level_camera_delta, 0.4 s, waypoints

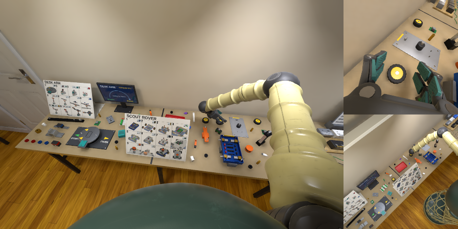R 403 841 732, 73 67 13, 18 -1 -98, 77. Base. Camera 1674, 0 74 68, 100 0 0

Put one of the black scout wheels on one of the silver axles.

R498529501501500500499 B500500500
